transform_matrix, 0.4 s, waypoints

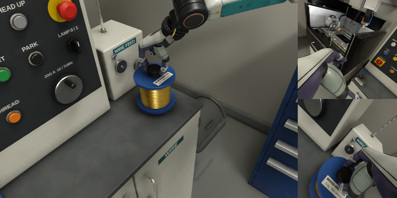R 366 -598 143, 0 0 -100, 80 -60 0, 36, tips 14 20 122, 24 70 123, 6 72 123, -8 28 66, -17 30 58. L 498 41 349, 16 -79 -59, -95 -28 11, 93, tips 15 10 122, 21 -103 119, 4 -105 123, -13 -106 119, -28 -102 98. Camera 377 -12 550, 1 -74 -67, -100 4 -7
right matrix: 0.596 0.803 -0.004 0.366 0.803 -0.596 0.000 -0.598 -0.003 -0.003 -1.000 0.143; gripper: 0.036; thumb: 0.014 0.020 0.122; index: 0.024 0.070 0.123; middle: 0.006 0.072 0.123; ring: -0.008 0.028 0.066; little: -0.017 0.030 0.058
left matrix: 0.251 -0.954 0.164 0.498 -0.547 -0.280 -0.789 0.041 0.799 0.108 -0.592 0.349; gripper: 0.093; thumb: 0.015 0.010 0.122; index: 0.021 -0.103 0.119; middle: 0.004 -0.105 0.123; ring: -0.013 -0.106 0.119; little: -0.028 -0.102 0.098

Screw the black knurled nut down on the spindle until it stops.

right matrix: 0.980 0.199 0.001 0.365 0.199 -0.980 0.002 -0.598 0.001 -0.002 -1.000 0.143; gripper: 0.022; thumb: 0.016 0.039 0.116; index: 0.022 0.057 0.120; middle: 0.005 0.060 0.119; ring: -0.009 0.029 0.062; little: -0.017 0.031 0.058
left matrix: 0.250 -0.954 0.164 0.497 -0.547 -0.279 -0.789 0.041 0.799 0.108 -0.592 0.349
